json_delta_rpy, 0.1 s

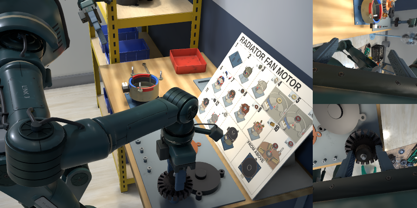R 353 -422 91, 0 0 -100, -2 -100 0, 46. L 289 247 178, 19 -79 -59, -24 -62 75, 110. Base. Camera 139 -965 711, 24 78 -57, 96 -29 1

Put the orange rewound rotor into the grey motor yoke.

{"right": {"position": {"x": 0.1, "y": -0.1, "z": 4.5}}}
